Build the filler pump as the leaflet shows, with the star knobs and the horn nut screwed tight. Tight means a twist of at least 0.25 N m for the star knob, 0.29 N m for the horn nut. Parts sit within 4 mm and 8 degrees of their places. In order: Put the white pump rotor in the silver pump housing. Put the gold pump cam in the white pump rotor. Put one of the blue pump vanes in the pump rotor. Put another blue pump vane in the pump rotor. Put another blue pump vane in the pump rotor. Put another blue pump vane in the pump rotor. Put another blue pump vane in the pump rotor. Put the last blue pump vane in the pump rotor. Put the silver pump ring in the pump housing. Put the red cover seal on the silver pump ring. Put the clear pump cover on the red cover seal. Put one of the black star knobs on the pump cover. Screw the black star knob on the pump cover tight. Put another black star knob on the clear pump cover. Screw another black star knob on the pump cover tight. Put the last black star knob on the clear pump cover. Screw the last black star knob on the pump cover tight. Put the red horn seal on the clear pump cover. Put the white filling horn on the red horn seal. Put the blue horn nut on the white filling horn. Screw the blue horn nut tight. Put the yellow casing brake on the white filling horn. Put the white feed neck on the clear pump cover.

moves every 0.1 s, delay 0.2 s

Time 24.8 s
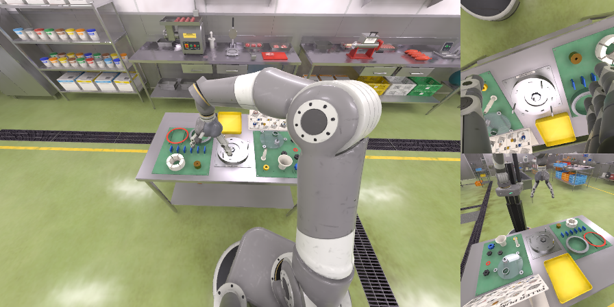C553 R479645364500600500410500543152t500408676i530590678m500590678r470590678e537542293

hold
R504500504500499500500
R510500509500498500500
R517500516500497500500
R521500522500495500500
R525500526500494500500
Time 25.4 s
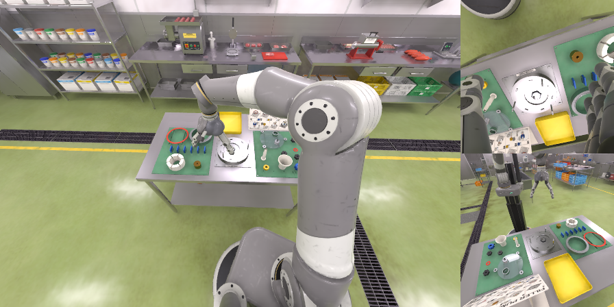C553 R483645368500600500408500540152t500408676i530590678m500590678r470590678e539543295

R527500528500494500500
R529500530500494500500
R529500530500493500500
R530500531500493500500
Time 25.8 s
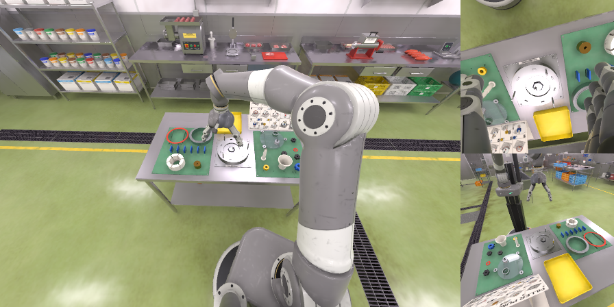C553 R494645380500600499405500531152t500408676i530590678m500590678r470590678e543547300

R530500532501493500500
R529499532501494500500
R529499531500494500500
R529500530500493500500
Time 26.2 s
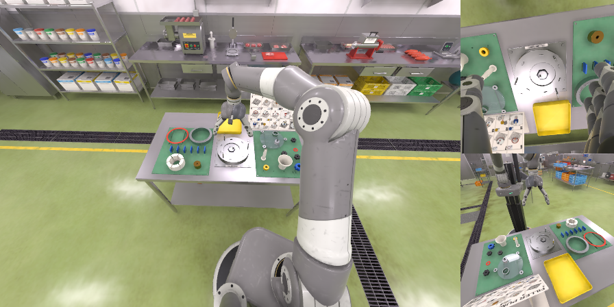C553 R507645394500600500402500521152t500408676i530590678m500590678r470590678e547553307

R529501530501493500500
R529501529501494499500
R527501527500495499500
R521501523500495500500
